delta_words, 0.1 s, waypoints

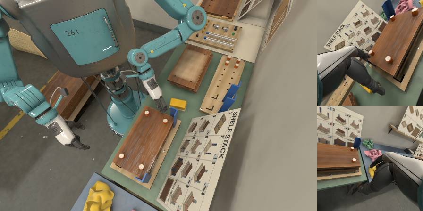R -322 586 169, 22 97 11, 40 1 -92, 47, tips 16 4 125, 16 89 125, 6 44 74. L -59 661 354, 0 100 0, -62 0 79, 96, tips 15 12 123, 24 -106 124, 7 -106 125. Base. Camera 808, -6 89 45, 100 6 0

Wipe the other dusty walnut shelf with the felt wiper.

R right 0 tipaway 0 close 1t500500500i501500500m500500500 L right 31 down 8 away 21 ccw 12t500500500i500501500m500500500 B500500500
